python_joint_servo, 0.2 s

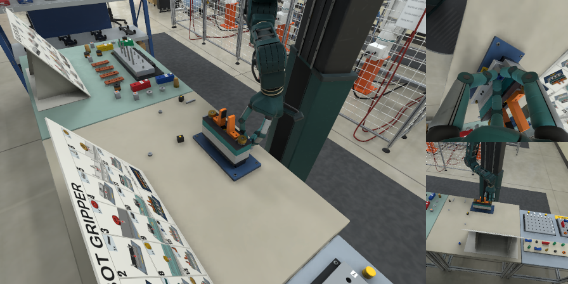R joints -80 -26 116 15 -99 53, 123 156 79, 33 19 -92, 83 42 38, 9, tips 0 -8 150, 13 8 152, -13 7 152. Torso joints 842. Base. Camera 330 658 551, -13 -72 -68, -99 15 4
arm.servo_j([-1.389, -0.455, 2.023, 0.261, -1.735, 0.931])
arm.gripper.move(0.009)
arm.move_thumb(0.000, -0.008, 0.150)
arm.move_index(0.013, 0.008, 0.152)
arm.move_middle(-0.013, 0.007, 0.152)
torso.move(0.842)
base.move(0.000, 0.000, 0.000)

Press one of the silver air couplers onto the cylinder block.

arm.servo_j([-1.387, -0.454, 2.010, 0.261, -1.724, 0.927])
arm.gripper.move(0.000)
arm.move_thumb(0.000, -0.006, 0.148)
arm.move_index(-0.004, 0.001, 0.143)
arm.move_middle(0.002, 0.002, 0.144)
